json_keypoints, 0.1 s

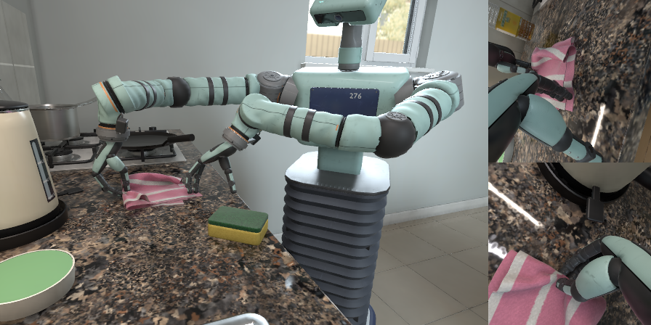R 566 -395 21, -30 40 -86, 51 -70 -50, 1, tips 13 35 103, 18 48 104, 3 49 104. L 455 -233 15, 25 12 -96, -35 94 3, 81, tips 13 10 103, 17 -79 106, 3 -90 106. Camera 1005 99 266, -87 -40 -28, -42 91 2
{"right": {"points": [602.1, -443.0, 125.1, 561.0, -387.3, 26.6, 571.6, -401.7, 16.1], "thumb": [13.2, 34.7, 102.9], "index": [18.1, 47.6, 104.3], "middle": [3.1, 48.5, 104.5]}, "left": {"points": [424.9, -247.7, 129.8, 437.8, -186.1, 15.9, 472.7, -280.4, 13.3], "thumb": [12.8, 10.5, 103.2], "index": [17.1, -79.3, 106.2], "middle": [3.0, -89.9, 105.6]}}

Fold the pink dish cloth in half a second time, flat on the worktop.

{"right": {"points": [602.6, -443.2, 124.8, 561.6, -387.7, 26.1, 571.8, -401.6, 16.0], "thumb": [14.2, 43.2, 99.2], "index": [17.4, 40.2, 101.4], "middle": [3.5, 46.4, 103.1]}, "left": {"points": [422.3, -251.8, 127.1, 434.9, -189.2, 13.7, 469.6, -283.6, 10.1], "thumb": [12.7, 10.7, 103.7], "index": [18.8, -78.4, 106.4], "middle": [2.9, -89.9, 105.7]}}
